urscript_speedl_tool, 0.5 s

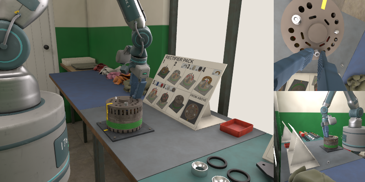R -11 264 881, -11 97 23, -44 -26 86, 16. Camera 399, 0 27 96, 100 0 0

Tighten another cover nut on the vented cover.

speedl(in_tool([0.005, 0.005, 0.001, 0.00, 0.18, -0.67]), a=5)
rq_move(209)
